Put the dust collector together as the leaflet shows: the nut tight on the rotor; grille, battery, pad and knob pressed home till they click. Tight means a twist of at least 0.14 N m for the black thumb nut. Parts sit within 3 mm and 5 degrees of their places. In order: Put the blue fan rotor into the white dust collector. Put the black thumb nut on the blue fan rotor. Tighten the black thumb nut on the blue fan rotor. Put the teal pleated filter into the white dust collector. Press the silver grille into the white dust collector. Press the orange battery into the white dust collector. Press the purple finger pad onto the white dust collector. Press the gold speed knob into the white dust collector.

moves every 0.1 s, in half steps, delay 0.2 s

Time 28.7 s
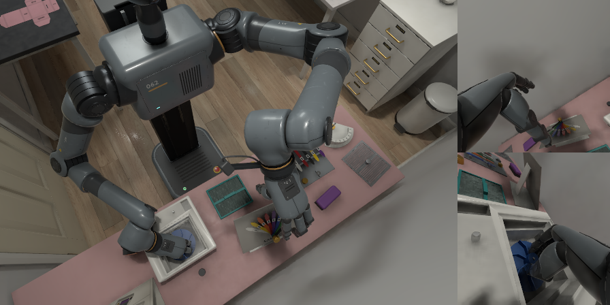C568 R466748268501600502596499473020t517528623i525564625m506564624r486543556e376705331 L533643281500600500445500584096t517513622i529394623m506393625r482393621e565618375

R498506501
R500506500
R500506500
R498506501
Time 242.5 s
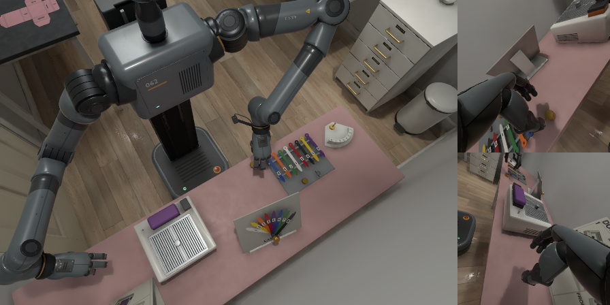C568 R399729254500600500600500498052t517512624i527581625m506581625r487540566e367702336 L536737347500600499480500598050t517486623i527420625m506420625r487460567e580634423

hold
hold
hold
L499508498t500498500i500501500m500501500
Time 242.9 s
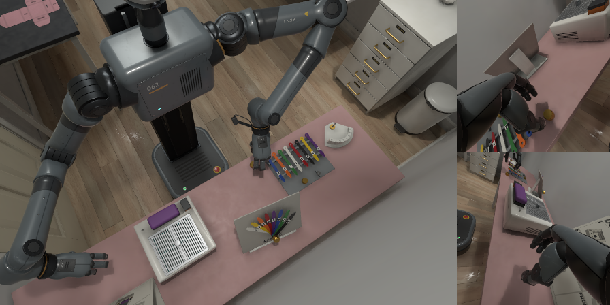C568 R399730254500600500600500498052t517512624i527581625m506581625r487540566e367703336 L536737348500600499480501598050t517486623i527420625m506420625r487460567e580635423

L499516498t500497500m500502500
L500526500t500489499i500505499m500505499r500500498
L502532499t500498500i500501500m500501500r500499500
L501532498t500492499i500505499m500505499r500500499
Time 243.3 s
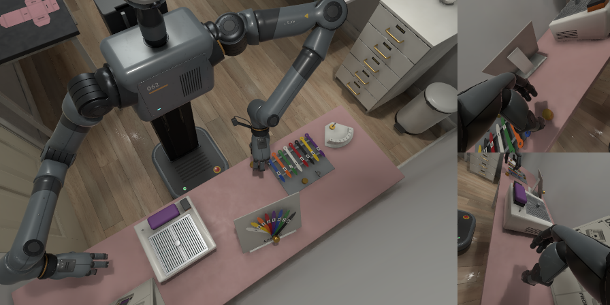C568 R399730254500600500600500498052t517512624i527581625m506581625r487540566e367703336 L536741347500600500480500598044t517483623i526421625m506422625r487460566e580637421

L499528498t500504500i500499500m500499500r500500501
L500520500502498499500
L502512501t500506501i500498501
L502508501t500503501
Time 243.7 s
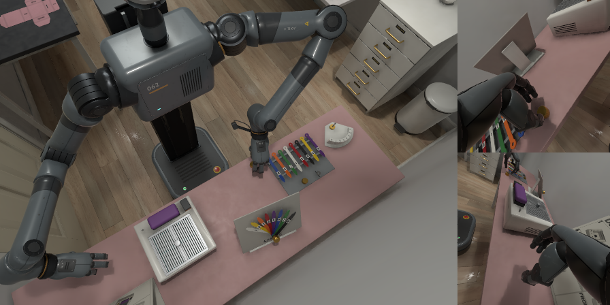C568 R399730254500600500600500498052t517512624i527581625m506581625r487540566e367703336 L536747347500600500480500598041t517481623i526423624m506424624r487460566e581641418

hold
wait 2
L500502500
L500508500
L500512500
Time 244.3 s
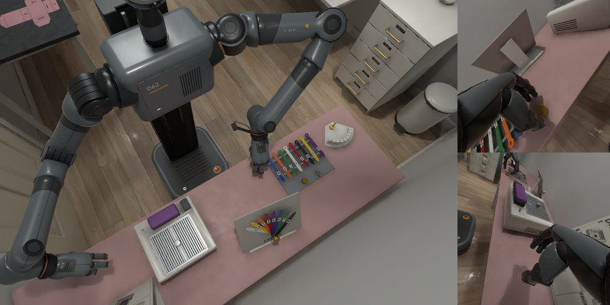C568 R399730254500600500600500498052t517512624i527581625m506581625r487540566e367703336 L536748347500600500479500598045t517484624i526422625m506423624r487460567e581642418

L500510500
L500510500
L500512500
L500512500
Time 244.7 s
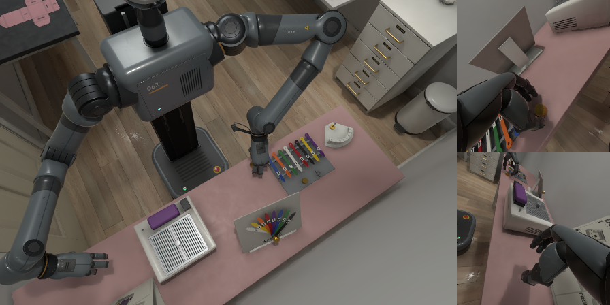C568 R399730254500600500600500498052t517512624i527581625m506581625r487540566e367703336 L536750347500600500479500598045t517484624i526422625m506423624r487460567e581644417

L500510500
L500510500
L499512502
L499508502
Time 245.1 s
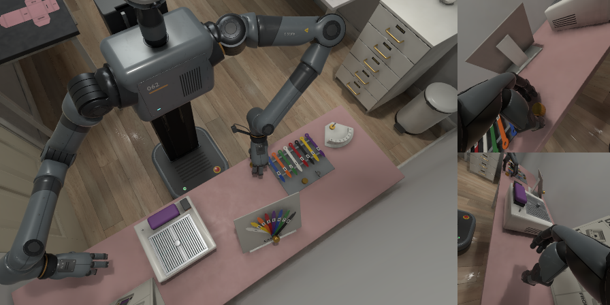C568 R399730254500600500600500498052t517512624i527581625m506581625r487540566e367703336 L536752347500600500479500598045t517484624i526422625m506423624r487460567e581645416

hold
L502500499
hold
hold
Lt500494500i499506500m500504501
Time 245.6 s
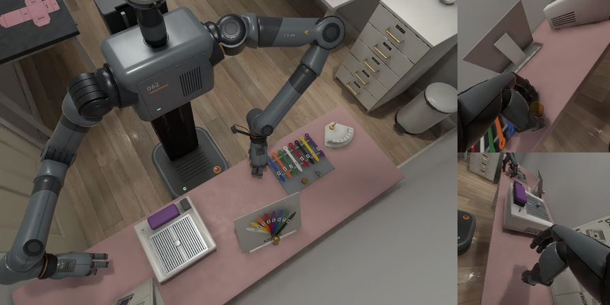C568 R399730254500600500600500498052t517512624i527581625m506581625r487540566e367703336 L536754347500600500479500598045t517484624i526422625m506423624r487460567e581646415

hold
L500498500i499506500m500505500
Lt500495500i499507500m500506500
Lt500495500i499507500m500506500
L500500500498502501500i499507500m500505500
